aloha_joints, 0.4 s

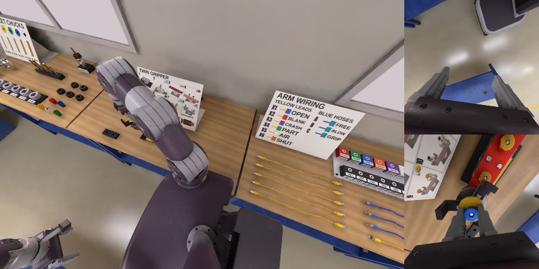R joints 24 42 23 68 0 46 -64, 506 -388 162, 0 0 -100, -65 76 0, 27. L joints 1 16 41 99 0 24 56, 398 195 146, 0 0 -100, -84 54 0, 89. Torso joints 820. Base. Head -69 61. Camera -33 -63 828, 17 -46 -87, -93 -36 0
[0.020, 0.274, 0.718, 1.735, 0.000, 0.412, 0.984, 0.95, 0.419, 0.725, 0.410, 1.192, -0.004, 0.810, -1.123, 0.28, 0.820, 0.000, 0.000, 0.000, -1.207, 1.058]

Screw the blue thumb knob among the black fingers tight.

[0.020, 0.273, 0.718, 1.736, 0.000, 0.412, 0.983, 0.95, 0.422, 0.721, 0.411, 1.195, 0.003, 0.807, -0.191, 0.00, 0.820, 0.000, 0.000, 0.000, -1.206, 1.058]
